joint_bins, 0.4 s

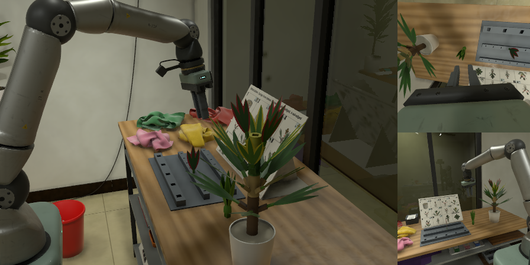R joints -8 19 16 88 -18 70 21, 554 145 321, 16 -16 -97, -13 97 -18, 20. Torso joints 504. Base. Camera 230 -918 703, 26 89 -37, 96 -29 -2

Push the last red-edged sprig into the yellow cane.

110 162 138 112 126 122 165 46 128 128 128 128
